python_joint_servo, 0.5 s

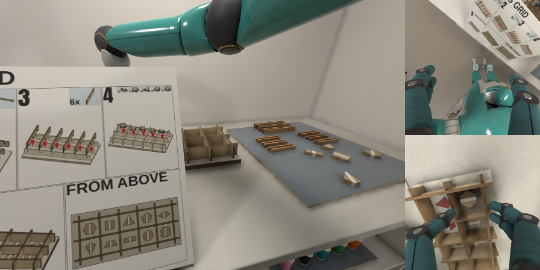R joints 85 38 -61 50 78 -88 70, 628 -210 85, 0 0 -100, 75 -67 0, 60, tips 0 -39 146, 12 38 147, -12 38 146. L joints 120 65 -53 107 -53 115 -8, 338 154 454, 0 0 -100, 0 -100 0, 126, tips 0 75 145, 12 -74 147, -12 -74 147. Torso joints 463. Base. Head -46 25. Camera 171 -66 263, 63 -65 -42, -72 -70 0
right.servo_j([1.488, 0.660, -1.063, 0.879, 1.353, -1.537, 1.226])
right.gripper.move(0.060)
right.move_thumb(0.000, -0.039, 0.146)
right.move_index(0.012, 0.038, 0.147)
right.move_middle(-0.012, 0.038, 0.146)
left.servo_j([2.097, 1.143, -0.920, 1.870, -0.930, 2.008, -0.146])
left.gripper.move(0.126)
left.move_thumb(0.000, 0.075, 0.145)
left.move_index(0.012, -0.074, 0.147)
left.move_middle(-0.012, -0.074, 0.147)
torso.move(0.463)
base.move(0.000, 0.000, 0.000)
head.move(-0.798, 0.438)

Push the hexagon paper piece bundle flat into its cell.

right.servo_j([1.465, 0.696, -1.024, 0.872, 1.335, -1.550, 1.543])
right.gripper.move(0.085)
right.move_thumb(0.000, -0.051, 0.146)
right.move_index(0.012, 0.049, 0.147)
right.move_middle(-0.012, 0.049, 0.146)
head.move(-0.797, 0.437)
